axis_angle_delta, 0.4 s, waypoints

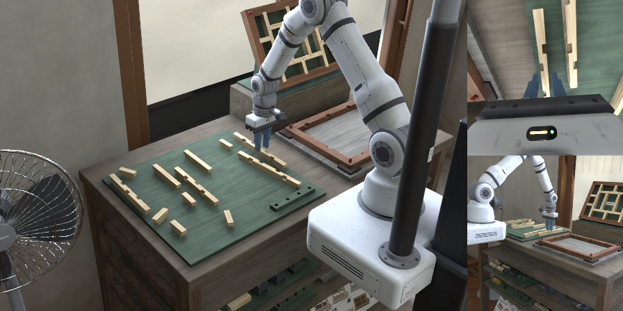R 627 -37 53, 0 0 -100, 0 100 0, 26. Camera -490 996 996, 65 -53 -54, -63 -78 1

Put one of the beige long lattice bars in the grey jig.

position: 0.1 0.0 -2.3; rotation: -0.12 -0.99 0.02 0.1
